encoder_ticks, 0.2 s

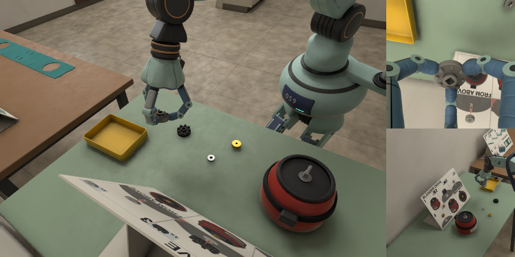R joints 2 32 69 10 53 -102, 654 14 162, 29 13 -95, -11 99 10, 36, tips 0 -26 132, 22 13 132, -22 14 132. Torso joints 235. Camera 804 402 537, -37 -60 -71, -83 56 -4
2069,2412,2828,2164,2654,886,36,0,-26,132,22,13,132,-22,14,132,235

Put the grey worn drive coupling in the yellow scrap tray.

2101,2441,2790,2183,2645,895,22,0,-20,129,14,8,128,-15,9,129,235
